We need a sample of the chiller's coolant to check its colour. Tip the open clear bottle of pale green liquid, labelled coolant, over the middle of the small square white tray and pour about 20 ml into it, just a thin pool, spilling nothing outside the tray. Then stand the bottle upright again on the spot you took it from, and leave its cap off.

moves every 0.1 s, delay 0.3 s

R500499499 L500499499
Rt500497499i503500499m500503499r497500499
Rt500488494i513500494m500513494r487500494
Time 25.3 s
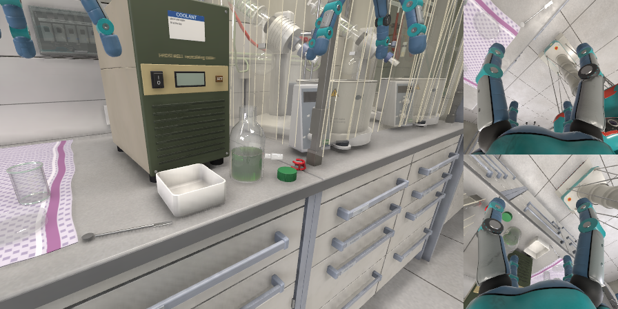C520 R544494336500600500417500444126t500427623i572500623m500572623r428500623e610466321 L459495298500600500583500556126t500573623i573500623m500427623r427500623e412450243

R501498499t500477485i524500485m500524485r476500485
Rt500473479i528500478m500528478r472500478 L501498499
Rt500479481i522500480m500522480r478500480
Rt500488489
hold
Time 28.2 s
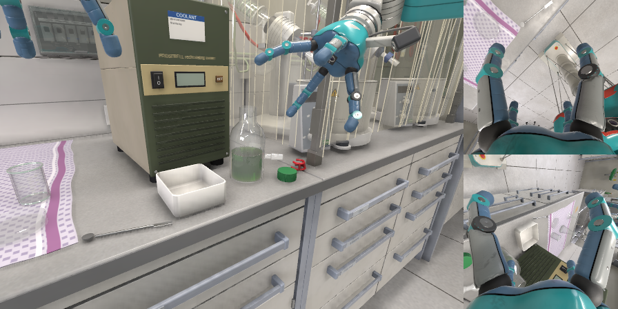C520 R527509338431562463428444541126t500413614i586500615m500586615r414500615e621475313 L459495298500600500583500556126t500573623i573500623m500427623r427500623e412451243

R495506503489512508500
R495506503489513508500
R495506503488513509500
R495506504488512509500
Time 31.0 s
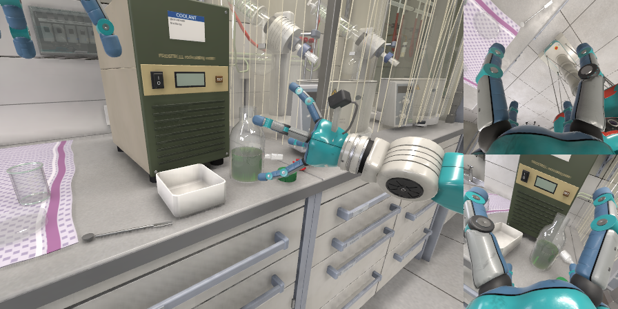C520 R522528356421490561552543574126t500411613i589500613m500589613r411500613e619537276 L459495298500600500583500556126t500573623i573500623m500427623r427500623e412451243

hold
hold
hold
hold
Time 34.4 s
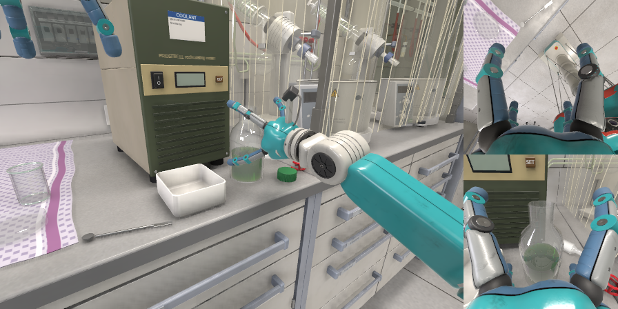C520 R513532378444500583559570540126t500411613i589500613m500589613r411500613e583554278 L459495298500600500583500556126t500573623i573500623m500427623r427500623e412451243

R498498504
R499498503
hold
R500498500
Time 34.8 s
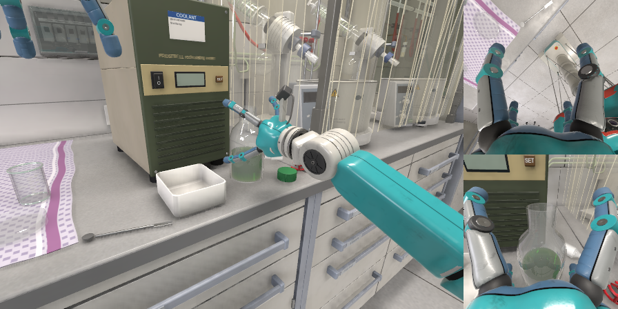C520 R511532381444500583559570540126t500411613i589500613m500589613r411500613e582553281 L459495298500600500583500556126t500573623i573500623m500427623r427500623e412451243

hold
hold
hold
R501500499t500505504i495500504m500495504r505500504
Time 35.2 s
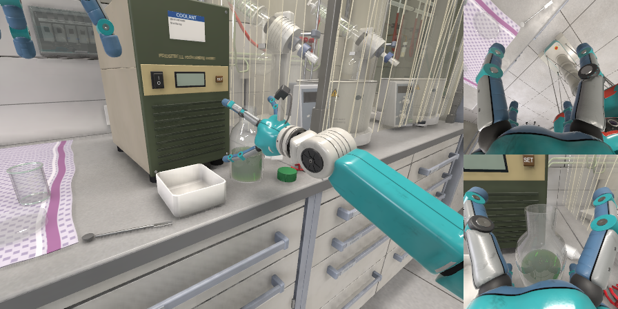C520 R511532381444500583559570540126t500411613i589500613m500589613r411500613e581553281 L459495298500600500583500556126t500573623i573500623m500427623r427500623e412451243

hold
R501500500t500505504i493500505m500493505r507500505
Rt500506504i492500505m500492505r508500505
Rt500505503i492500504m500492504r508500504
Rt500505503i493500504m500493504r507500504
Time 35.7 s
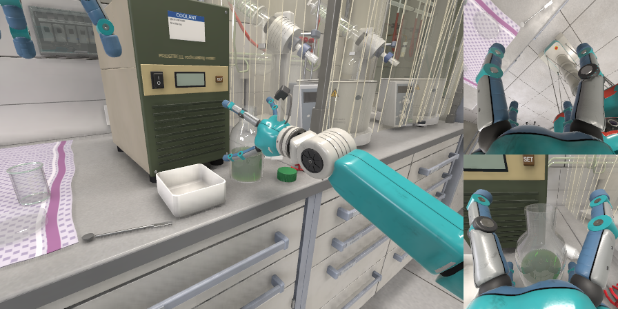C520 R511532382444500583559570540126t500416616i584500617m500584617r416500617e581553281 L459495298500600500583500556126t500573623i573500623m500427623r427500623e412451243

Rt500504502i494500503m500494503r506500503
Rt500503502
Rt500503502i495500502m500495502r505500502
Rt500503502
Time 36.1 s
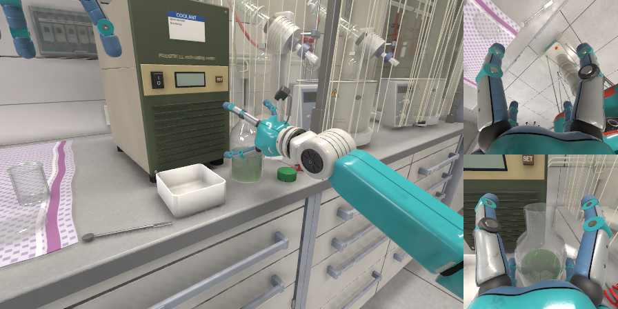C520 R511532382444500583559570540126t500422620i576500621m500576621r424500621e581553281 L459495298500600500583500556126t500573623i573500623m500427623r427500623e412451243

Rt500504502i497500501m500497501r503500501
Rt500505502i494500501m500494501r506500501
Rt500505501m500494500r506500500
Rt500504500i495500500m500495500r505500500
Rt500504500i496500500m500501500r499500500
Rt500504500i496500500
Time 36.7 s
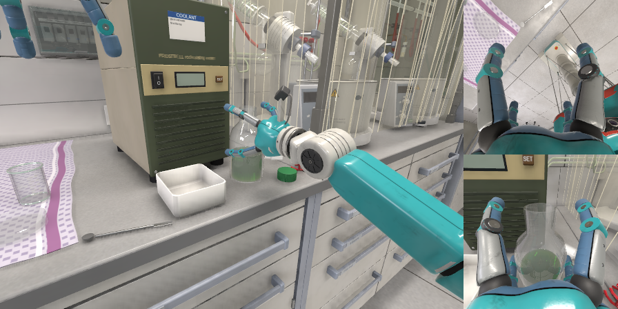C520 R511532382444500583559570540126t500429623i568500624m500569623r431500623e581553281 L459495298500600500583500556126t500573623i573500623m500427623r427500623e412451243

Rt500504500i496500500
Rt500504500i496500500
R501499499t500503499i496500499
Rt500503500i496500500
Ri496500500
Rt500502500i495500500
Rt500502500
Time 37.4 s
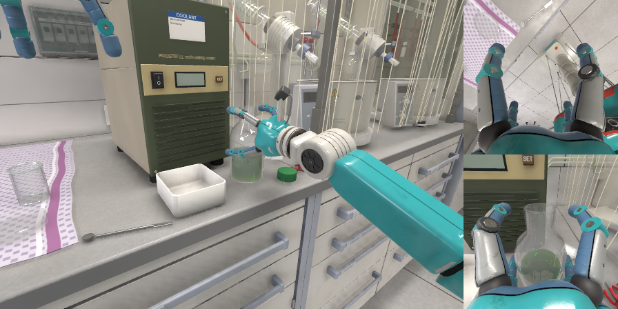C520 R511532382444500583559570540119t500438623i558500623m500570623r429500623e581553281 L459495298500600500583500556126t500573623i573500623m500427623r427500623e412451243

Rt500502500i496500500
Rt500502500i495500500
Ri495500500
Rt500500501i495500500
Rt500496500i495500500
Ri495500500
Ri495500500
Ri495500500
Ri495500500
Ri495500500
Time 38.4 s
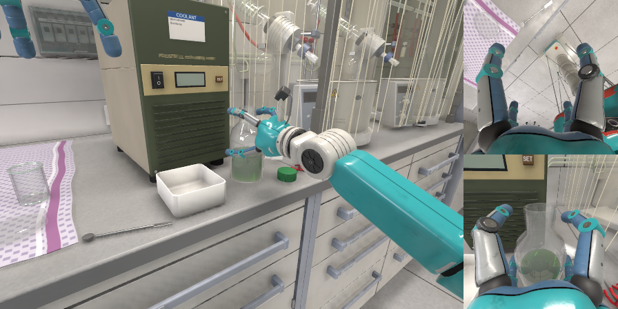C520 R511532382444500583559570540119t500437623i546500623m500570623r429500623e581553281 L459495298500600500583500556126t500573623i573500623m500427623r427500623e412451243

Ri495500500
Ri495500500
Ri495500500
Ri495500500
Ri495500500
Ri495500500
Ri495500500
Ri495500500
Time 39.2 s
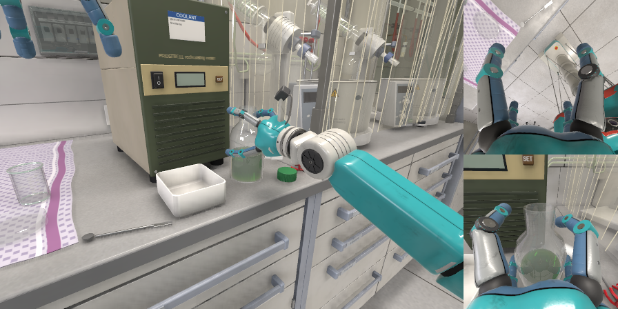C520 R511532382444500583559570540120t500437623i535500623m500570623r429500623e581553281 L459495298500600500583500556126t500573623i573500623m500427623r427500623e412451243

Rt500506501i494500499m500494502r507500502
Rt500517501i482500494m500478504r522500504
Rt500527499i470500486m500462502r539500503
Rt500529497i465500481m500454499r548500500
hold
Rt500509499i470500483m500458498
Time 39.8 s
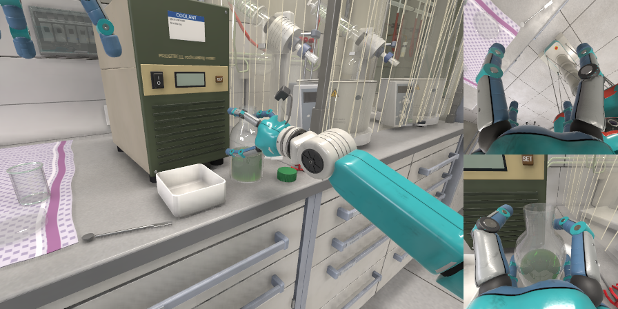C520 R511533382444500583559571539104t500447624i530500623m500564625r432500623e581553281 L459495298500600500583500556126t500573623i573500623m500427623r427500623e412451243

Rm500457498
hold
hold
hold
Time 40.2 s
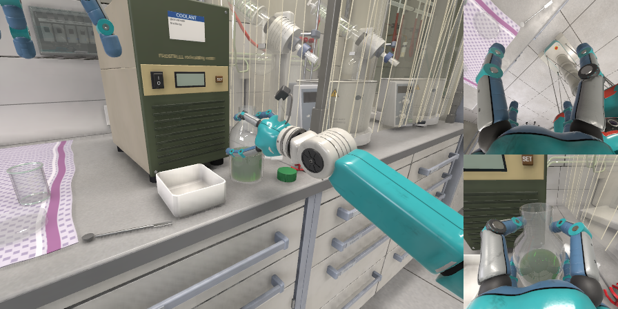C520 R511532382444500583559571539086t500462623i527500622m500561625r432500623e581553281 L459495298500600500583500556126t500573623i573500623m500427623r427500623e412451243

Rr548501500
Rr548501500
Ri470501483r548501500
Ri470501483r548501500
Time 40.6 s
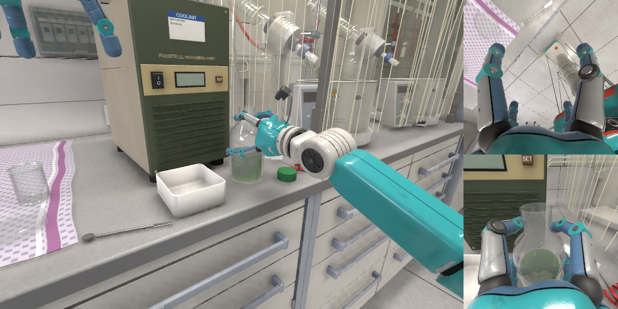C520 R511532382444500583559571539086t500462623i527500622m500561625r432500623e581553281 L459495298500600500583500556126t500573623i573500623m500427623r427500623e412451243

Ri470501483r548501500
Ri470501483r548501500
Ri470501483r548501500
Ri470501483r548502500
Ri470501483r548502500
Ri470501483r548502500
Ri470501483r548502500
Ri470502483r548502500
Ri470502483r548502500
Ri470502483r548502500
Ri470502483r548502500
Ri470502483r547502500
R500498499i470502483r547503500
Ri470502483r547503500
R501496499i470502483r547503500
R501494499i470502483r547503500
R501491498i470502483r548503500
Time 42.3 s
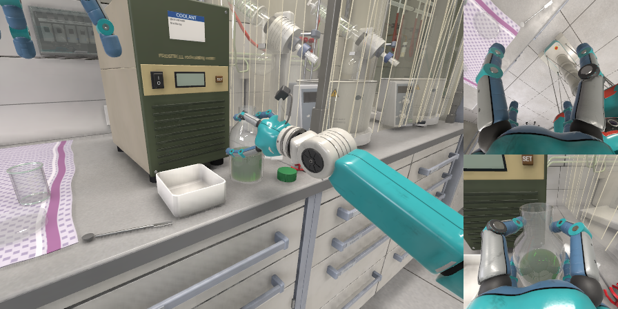C520 R511532382444500583559571539086t500462623i527500622m500561625r432500623e581553281 L459495298500600500583500556126t500573623i573500623m500427623r427500623e412451243

R501488498i470502484r548503500
R501487498i471503484r548503500
R501487498i471503484r548504500
R501488499i471503484r548504500
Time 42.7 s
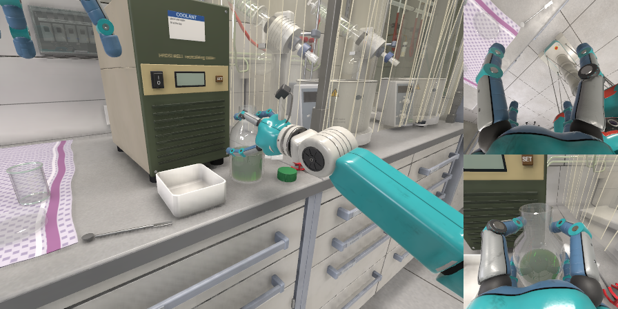C520 R514531382445500584560571538086t500462623i526500621m500561625r432500623e583553281 L460495300500600500584500554126t500573623i573500623m500427623r427500623e413450245

R501491499i471503484r548504500e502499504
R500493498i471503484r548504500e502499503
R500494498i471503484r547504500e500499501
Ri471503484r547504500e500500501
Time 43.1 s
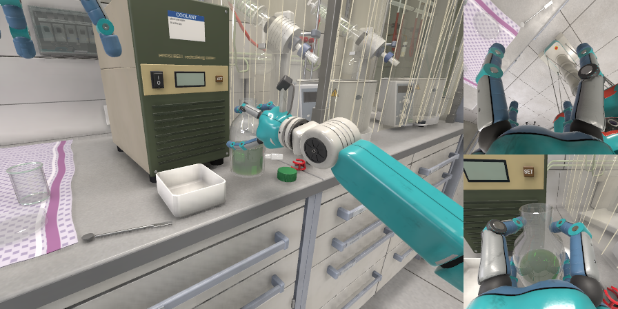C520 R514527382445500584560570539086t500462623i526500621m500561625r432500623e583552282 L460495299500600500584500554126t500573623i573500623m500427623r427500623e413450245

Ri471503484r547504500
Ri471503484r547504500
Ri471503484r547505500
Ri471504484r547505500
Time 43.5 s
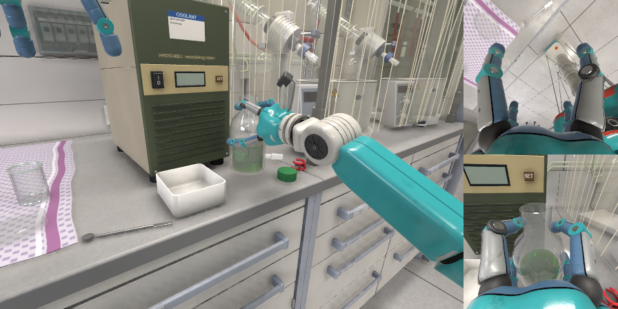C520 R514526381445500584560570539086t500462623i526500621m500561625r432500623e584552283 L460495299500600500584500554126t500573623i573500623m500427623r427500623e413450245

Ri471504484r547505500
Ri471504484r547505500
R501496498i471504484r547505500
Ri471504484r547505500
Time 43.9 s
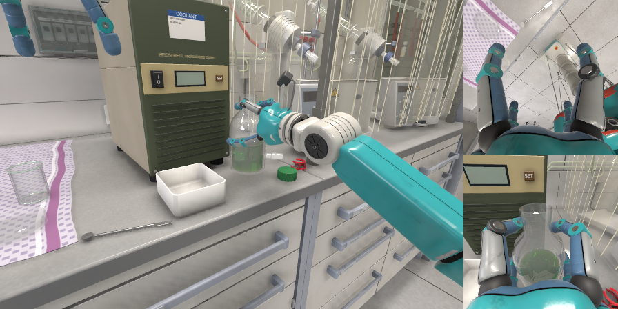C520 R514526381445500584560570539086t500462623i526500621m500561625r432500623e584552283 L460494299500600500584500554126t500573623i573500623m500427623r427500623e413450245

Ri471504484r547505500
Ri471504484r547505500
Ri471504484r547505500
Ri471504484r547505500
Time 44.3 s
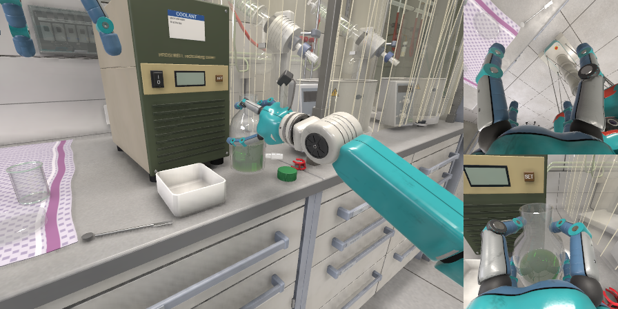C520 R514525381445500584559570539086t500462623i526500621m500561625r432500623e584552282 L460494299500600500584500554126t500573623i573500623m500427623r427500623e413450245

Ri471504484r547505500
Ri471504484r547505500
R500497498501500499500i471504484r547505500
R500497498502500498500i471504484r547506500
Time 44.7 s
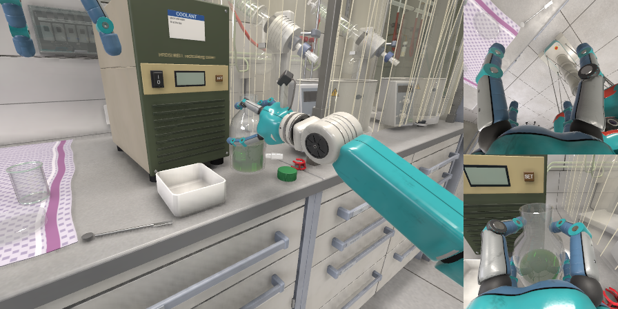C520 R514526381445500584560570539086t500462623i526500621m500561625r432500623e584552282 L460495299500600500584500554126t500573623i573500623m500427623r427500623e413450245

R499496497502500497500i471504484r547506500
R499496497502500497500i471504484r547506500
R499495497502500496500i471504484m500456497r547506500
R499496497503500495500i471504484r547506500
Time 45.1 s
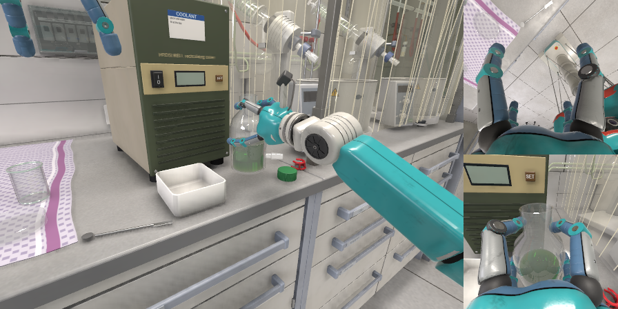C520 R514525381445500584562568540086t500462623i526500621m500561625r432500623e584552282 L460495299500600500584500554126t500573623i573500623m500427623r427500623e413450245

R499495497504500495500i471504484r547506500
R499495497504500495500i471505484r547506500
R498496496504500494500i471505484r547506500
R497496495505500493500i471505484r547506500
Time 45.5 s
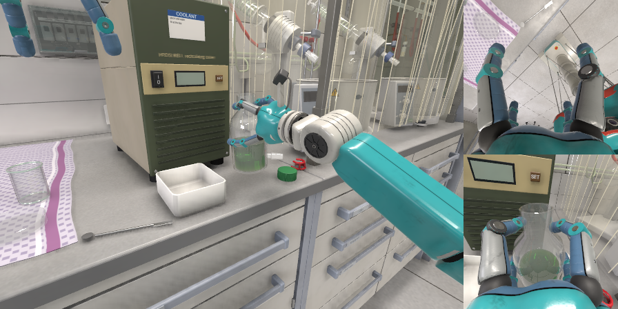C520 R513525380446500584566562543086t500462623i526500621m500561625r432500623e584552283 L460495299500600500584500554126t500573623i573500623m500427623r427500623e413450245

R496496495505500492500i471505484r547506500
R496496494505500492500t500507498i471505484r547506500
R496496494506500492500i471505484r547506500
R496497494506500492500i471505484r547506500e504498502
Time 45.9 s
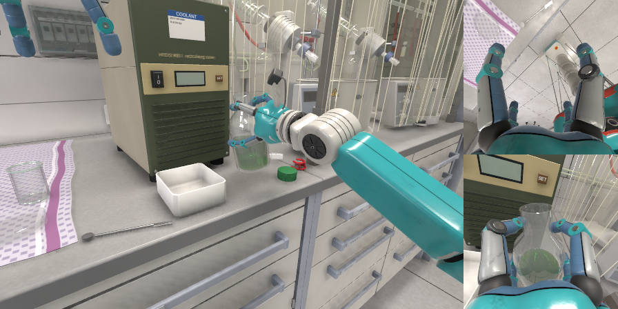C520 R512524379446500584572552546086t500462623i526500621m500561625r432500623e585551283 L460495299500600500584500554126t500573623i573500623m500427623r427500623e413450245

R496497494506500491500t500507499i471505485r547506500
R496497494506500491500i471505485r547506500
R495498494506500492500i471505485r547506500
R494499494506500491500i471505485r547506500
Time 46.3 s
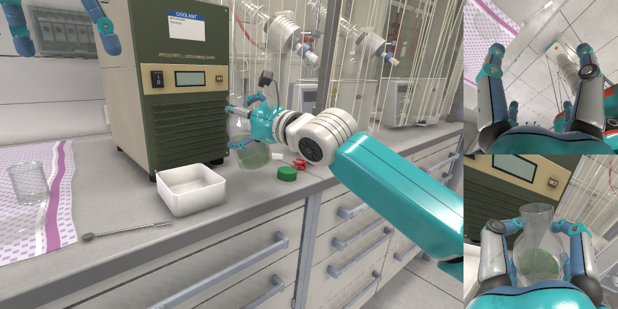C520 R510524377446500584578538550086t500462623i526500621m500561625r432500623e586551284 L460495299500600500584500554126t500573623i573500623m500427623r427500623e413450245

R494499494505500491500i471505485m499456497r547507500
R495499494506500491500t500506499i471505485m499456497r547507500
R495500494506500491500i471505485m499456497r547507500
R494500494506500491500i471505485m499456497r547507500
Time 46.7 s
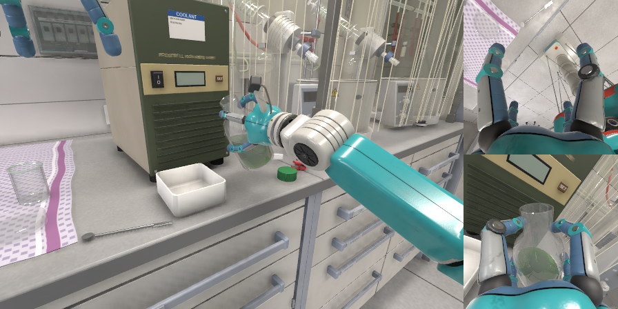C520 R508525375446500584582523553086t500462623i526500621m500561625r432500623e585551284 L460495299500600500584500554126t500573623i573500623m500427623r427500623e413450245

R494500493506500491500i471505485m499456497r547507500
R494501493506500491500i471505485m499456497r547507500
R494502494506499491500i471505485m499456497r547507500
R494503494506499491500i472505485m499456497r548507500e502499501
